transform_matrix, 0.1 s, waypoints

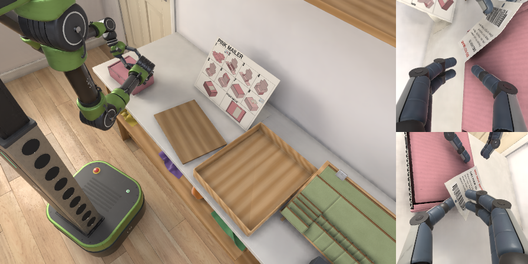R 531 -36 95, 64 44 -63, 77 -26 59, 14, tips 0 -18 145, 12 14 147, -12 12 147. L 612 59 101, 32 -77 -54, -72 17 -67, 26, tips 0 25 147, 12 -18 147, -12 -18 147. Base. Camera -268 -845 1089, 52 29 -80, 53 -85 4
right matrix: -0.092 0.766 0.636 0.531 0.857 -0.265 0.443 -0.036 0.508 0.586 -0.632 0.095; gripper: 0.014; thumb: 0.000 -0.018 0.145; index: 0.012 0.014 0.147; middle: -0.012 0.012 0.147
left matrix: -0.608 -0.724 0.325 0.612 -0.611 0.167 -0.774 0.059 0.506 -0.669 -0.544 0.101; gripper: 0.026; thumb: 0.000 0.025 0.147; index: 0.012 -0.018 0.147; middle: -0.012 -0.018 0.147
base: 0.000 0.000 0.000

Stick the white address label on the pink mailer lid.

right matrix: -0.091 0.763 0.640 0.525 0.860 -0.263 0.437 -0.031 0.501 0.591 -0.632 0.129; gripper: 0.008; thumb: 0.000 -0.019 0.146; index: 0.012 0.006 0.147; middle: -0.012 0.004 0.147
left matrix: -0.609 -0.724 0.325 0.621 -0.611 0.166 -0.774 0.097 0.506 -0.670 -0.543 0.121; gripper: 0.027; thumb: 0.000 0.023 0.146; index: 0.012 -0.017 0.146; middle: -0.012 -0.017 0.147
base: 0.000 0.001 0.001
